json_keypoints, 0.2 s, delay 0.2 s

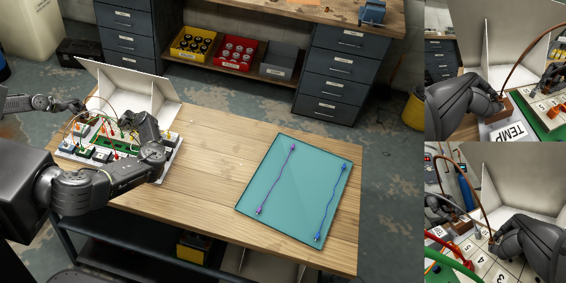R 635 -13 53, -20 67 -71, 94 33 4, 0, tips 11 32 103, 13 50 106, 5 38 53, -9 36 47, -18 35 43. L 630 143 61, 0 -71 -71, -100 1 -2, 0, tips 14 -31 104, 14 -48 105, 6 -38 53, -8 -36 47, -18 -36 43. Base. Camera -353 -670 1214, 65 16 -74, 29 -96 5
{"right": {"points": [658.8, -93.7, 138.4, 625.2, -16.5, 52.3, 644.1, -10.0, 53.1], "thumb": [10.5, 31.9, 103.5], "index": [13.0, 49.9, 106.0], "middle": [5.2, 38.1, 52.6], "ring": [-8.9, 36.3, 47.1], "little": [-18.2, 35.5, 42.9]}, "left": {"points": [629.2, 227.3, 145.8, 619.5, 142.7, 60.7, 639.5, 142.4, 61.1], "thumb": [14.1, -31.1, 103.9], "index": [14.4, -48.2, 105.1], "middle": [5.6, -38.1, 52.5], "ring": [-8.3, -36.3, 46.6], "little": [-18.2, -35.6, 42.7]}, "base": [0.0, 0.0, 0.000]}

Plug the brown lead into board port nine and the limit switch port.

{"right": {"points": [658.5, -94.6, 139.5, 624.6, -17.4, 53.5, 644.0, -10.7, 54.3], "thumb": [15.5, 53.9, 93.5], "index": [18.2, 25.1, 94.2], "middle": [5.2, 38.1, 52.5], "ring": [-9.1, 36.5, 46.8], "little": [-17.7, 35.2, 43.5]}, "left": {"points": [628.7, 226.6, 146.4, 619.2, 141.9, 61.3, 639.2, 141.6, 61.7], "thumb": [20.6, -52.3, 94.8], "index": [18.2, -25.8, 93.4], "ring": [-8.5, -36.6, 47.1], "little": [-17.9, -35.7, 42.9]}, "base": [0.1, 0.1, 0.000]}
